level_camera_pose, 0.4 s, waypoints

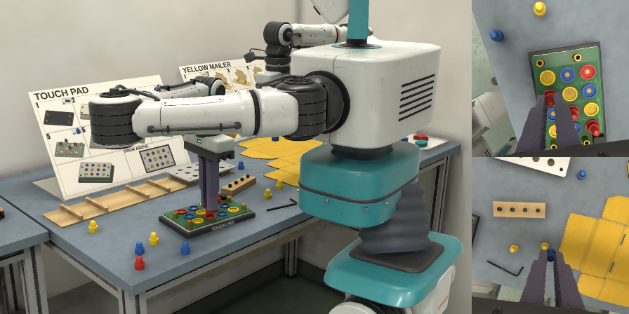R 109 378 1412, 0 100 0, 63 0 77, 12. L -60 475 1143, 0 100 0, -61 0 79, 12. Base. Camera 1354, 0 30 95, 100 0 0
R527595603500600500563500577012 L485619536500600500439500579012 B500500500

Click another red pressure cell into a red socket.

R527595603500600500563500577000 L485620535500600500439500579000
